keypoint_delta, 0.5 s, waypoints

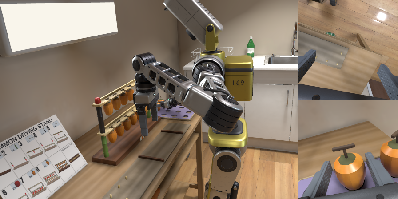R 0 650 1838, -83 24 50, 51 0 86, 59. L -30 358 818, 0 100 0, -29 0 -96, 110. Base. Camera 1489, -3 31 95, 100 9 0

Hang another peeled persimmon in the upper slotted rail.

R500509500 L500500500 B500500500
